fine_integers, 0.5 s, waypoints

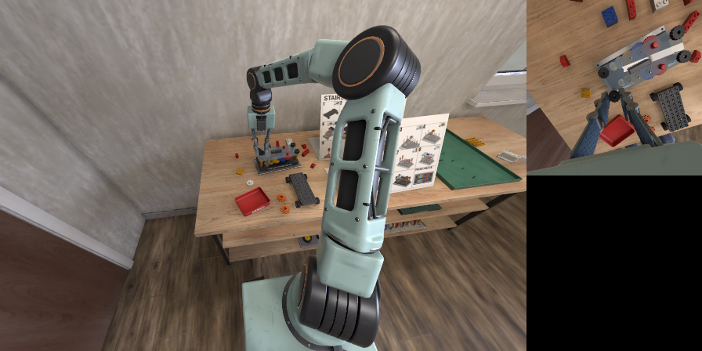R 572 52 125, 0 0 -100, -10 -99 0, 23. Base. Head -8 48. Camera -2 124 604, 66 -9 -74, -14 -99 0
57157,5167,12528,31351,-1604,69,2310,0,0,0,-1385,8364

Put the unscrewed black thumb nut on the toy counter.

54477,4461,12498,29597,-10421,-8,1030,3,-3,0,-1357,8341
